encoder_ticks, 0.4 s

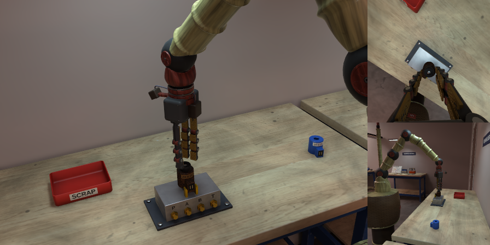R joints 1 33 -7 108 1 46 160, 623 -11 164, 0 1 -100, 31 -95 -1, 40. Torso joints 249. Camera -47 556 720, 68 -58 -46, -67 -74 -5
2063,2427,1966,3272,2055,2571,3871,40,249

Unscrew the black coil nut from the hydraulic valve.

2066,2432,1971,3274,2054,2559,3869,40,249
